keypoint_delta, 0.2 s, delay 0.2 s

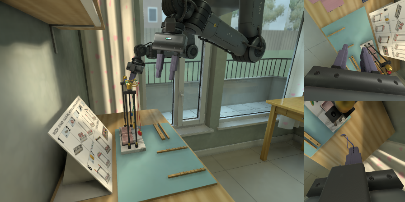R -138 178 972, -32 94 -7, -92 -29 27, 0. L 42 68 501, -15 99 -4, -92 -13 36, 34. Base. Camera 472, -1 30 96, 100 2 0

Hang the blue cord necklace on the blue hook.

R511491487504501499495497501 L500500500 B500500500
